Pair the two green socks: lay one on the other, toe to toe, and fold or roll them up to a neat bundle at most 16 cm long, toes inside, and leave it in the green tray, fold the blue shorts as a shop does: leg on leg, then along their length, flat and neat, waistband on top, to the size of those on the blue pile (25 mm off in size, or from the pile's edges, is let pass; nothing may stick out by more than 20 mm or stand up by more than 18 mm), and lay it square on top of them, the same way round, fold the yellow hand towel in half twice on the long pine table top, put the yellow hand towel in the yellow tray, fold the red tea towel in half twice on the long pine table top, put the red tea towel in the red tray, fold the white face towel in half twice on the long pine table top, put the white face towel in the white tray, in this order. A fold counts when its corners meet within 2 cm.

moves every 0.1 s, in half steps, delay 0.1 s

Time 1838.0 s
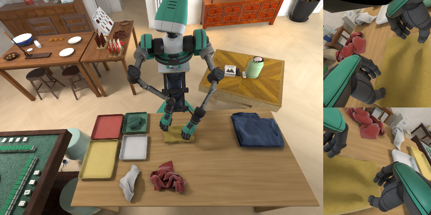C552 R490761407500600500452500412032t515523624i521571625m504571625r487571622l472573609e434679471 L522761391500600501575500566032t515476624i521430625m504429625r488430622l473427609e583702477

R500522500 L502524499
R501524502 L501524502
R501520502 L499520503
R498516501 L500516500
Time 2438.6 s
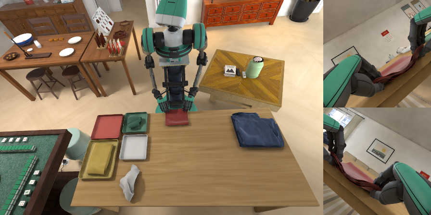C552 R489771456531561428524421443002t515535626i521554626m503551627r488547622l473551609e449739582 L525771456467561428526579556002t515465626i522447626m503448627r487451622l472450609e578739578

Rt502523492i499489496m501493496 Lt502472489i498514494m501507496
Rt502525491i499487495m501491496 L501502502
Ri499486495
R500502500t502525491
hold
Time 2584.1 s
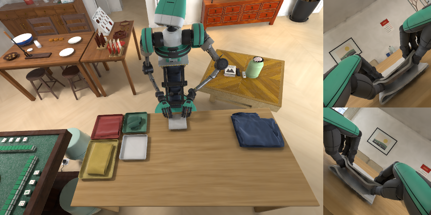C552 R494767439523570432523428434001t516541626i521559627m504554628r488547622l473549609e445741564 L521765436474570433525572565000t516467625i525451625m504452626r487453621l472451609e606711522

hold
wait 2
Rt501524491i499485494m500492495r500502500l499502500 Lt501479493i495510496m500504497r500498501l500498500
Rt500508496i500496497m500502497r499508500l498508501 Lt500491496i497499499m500494499r500491501l498491501
Rt499489499i500507498m500511498r499518501l499519501 Lt499505499i499486501m500485500r500481501l499481501
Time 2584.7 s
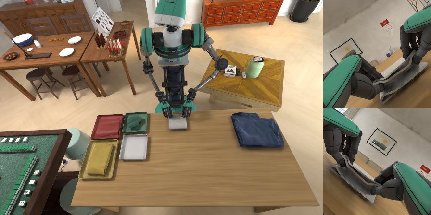C552 R494767439523569432523428434001t516541626i521560627m504555627r488548622l472550609e446741565 L522765436474569433525572565000t516466625i523450625m503452626r487453622l472450609e606711523

Rt499483498i499510498m500515498r500520500l500521500 L502500499t500510500i500481500m501482500r499480500l500479500
Rt499480498i499511499m500514499l501514499 Lt499512500i499480498m501485499r500485500l502486499
R502498499t499487499i500507500m500508500r501508499l501507499 Li498487498m500490499r500492499l501493499
Rt500492499i500502500m500502500l501503499 Lt500503500i499495500m500495500l501497500
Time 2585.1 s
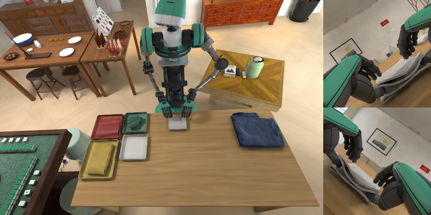C552 R494767439523569432523428434029t515527624i521570625m504570625r487568622l472570609e446741565 L522765436474570433525572565029t515476624i522431625m504433625r487432622l472429609e606711523

Rt500494500 Li500500501
R500500500t500495501l500501500
R501498497 L498498501i500501500
R503496497 L499496498
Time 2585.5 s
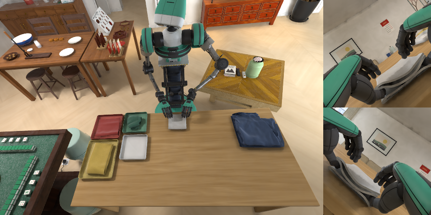C552 R494767439523569432523428434033t515523623i521571625m504571625r488571622l473573609e446741564 L522765436474570433525572565033t515477624i521429626m504430625r487430621l472427609e606711523

R502496495t500496501 L499496498
R502494493t500497501 L499496498
R504494492t500498501
R504494494t500500501 L499496498
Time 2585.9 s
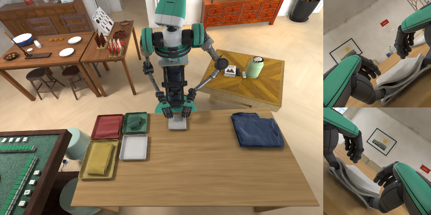C552 R495766438523570432523428434036t515520624i521571625m504571625r488571622l472573609e446741563 L522764436474570433525572565033t515477624i521430625m504430625r487430621l472427609e606711522

R502494495
R500494496t500501500 L499498498
Rt500502500
R501498497 L500498500
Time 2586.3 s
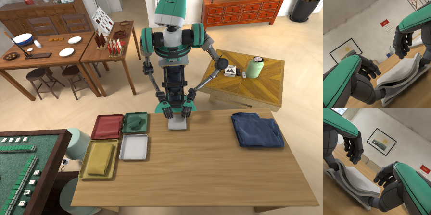C552 R495765436523570432523428434035t515521625i521571625m504571625r488571622l472573609e446741562 L521764436474570433525572565033t515477624i521430625m504430625r487430621l472427609e606711522

Rt500502499
hold
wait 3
R499500503
L501500502
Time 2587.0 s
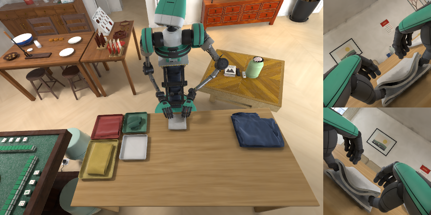C552 R495765436523570432523428434033t515523624i521571625m504571625r488571622l472573609e446741562 L522764436474570433525572565033t515477624i521430625m504430625r487430621l472427609e606711522

R498500505 L504500505
R496498508 L505498509
R494498513 L505498513
R495498515 L506500515
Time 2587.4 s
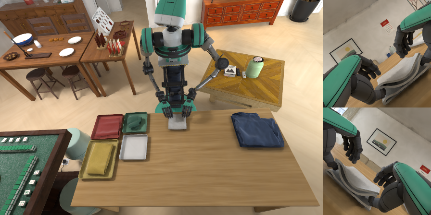C552 R495765438523570432523428434033t515523624i521571625m504571625r488571622l472573609e446741563 L522764437474570433525572565033t515477624i521430625m504430625r487430621l472427609e607710523

R494500517 L508500516
R492500518 L507498519
R492498520 L507498519
R493498522 L507498519
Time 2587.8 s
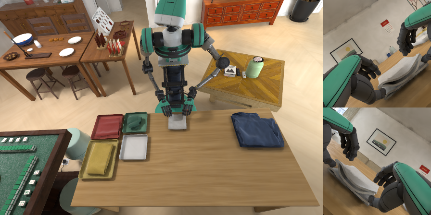C552 R493765441523570432523428434033t515523624i521571625m504571625r488571622l472573609e444741567 L524764440474570433525572565033t515477624i521430625m504430625r487430621l472427609e609710525

R492498524 L506498521
R492498524 L507498523
R493496522 L508498521
R494498519 L506498515
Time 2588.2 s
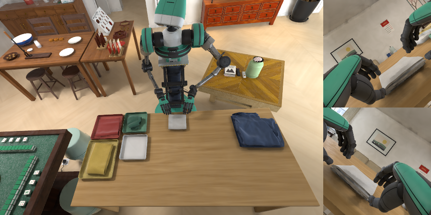C552 R492764446523570432523428434033t515523624i521571625m504571625r488571622l472573609e443740571 L525763445475570433525572565033t515477624i521430625m504430625r487430621l472427609e611710527

R495498515 L502498510e504494500
R496500508 L501500508e502494499
hold
hold
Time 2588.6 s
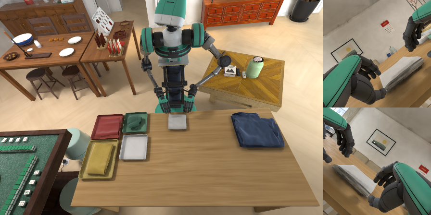C552 R491764449523570432523428434033t515523624i521571625m504571625r488571622l472573609e442739575 L526763447474570433525572565033t515477624i521430625m504430625r487430621l472427609e613709528

hold
hold
R500500500499500498500 L499500498498500501500
R503500501497500499500 L497502497496500501500
R508504499495500498500 L493506494496500501500
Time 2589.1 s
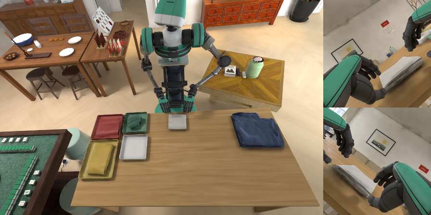C552 R491764449524569432522428435033t515523624i521571625m504571625r488571622l472573609e442739575 L526763447474569432525572564033t515477624i521430625m504430625r487430621l472427609e613709528

R511506496493500498500 L493508492494500502500
R512506493493500498500 L491510488493500503500
R512506493493500498500 L491512486493500503500
R508504493495500498500 L491508488
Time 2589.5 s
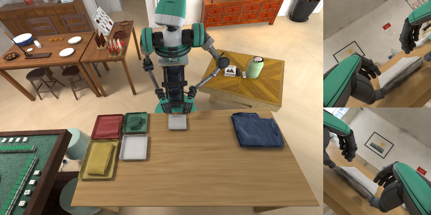C552 R493765448524566428522424438033t515523624i521571625m504571625r488571622l472573609e445740574 L524765445473565429524576561033t515477624i521430625m504430625r487430621l472427609e610711528

R504502492 L495502491498500501500
R503500490 L497500493
R503500490 L499500492
R501500491 L501500491
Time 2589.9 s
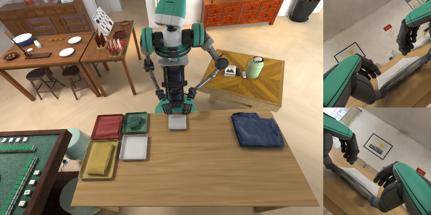C552 R494766446525564427521423440033t515523624i521571625m504571625r488571622l472573609e447740573 L523766443473564428523577560033t515477624i521430625m504430625r487430621l472427609e608713527

R499500492 L499498492
R499498492 L499498492
R500498494 L500498494
R500500494 L500500496
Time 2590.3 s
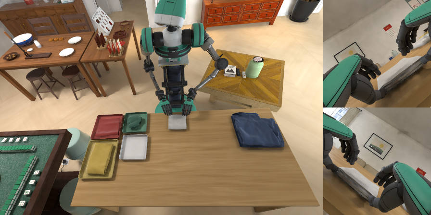C552 R494766444525564427521423440033t515523624i521571625m504571625r488571622l472573609e447740571 L523766441473564428523577560033t515477624i521430625m504430625r487430621l472427609e607713526

R500500494 L500500496
hold
hold
hold
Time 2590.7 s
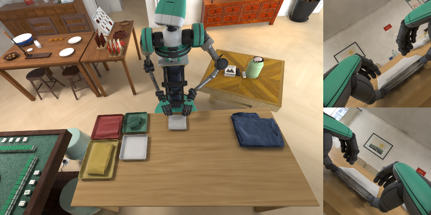C552 R494766443525564427521423439033t515523624i521571625m504571625r488571622l472573609e447740570 L523766440473564428523577560033t515477624i521430625m504430625r487430621l472427609e607713526

hold
L501498502
R499498503 L501498504
R496498508503500501500 L503498507502500499500
R494496513 L504496511504500499500
R493494515504500500500 L506492515504500499500
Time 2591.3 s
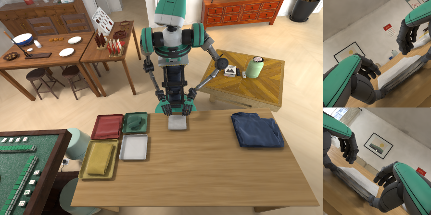C552 R494765444525565428521424439033t515523624i521571625m504571625r488571622l472573609e447740570 L523766441473565429524576561033t515477624i521430625m504430625r487430621l472427609e607712526

R494494517504500500500 L506492515504500499500
R493494515505500502500 L506494515504500499500
R492496514 L505496513504500499500
R495496508
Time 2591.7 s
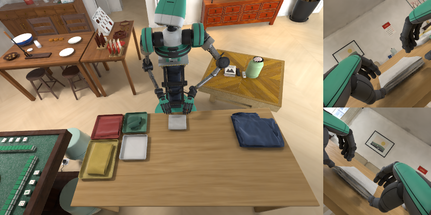C552 R492764447524568430522426436033t515523624i521571625m504571625r488571622l472573609e444740573 L525764445474567431524574563033t515477624i521430625m504430625r487430621l472427609e610711527

R498498505 L501498504502500499500
R499498503
L501498502
hold
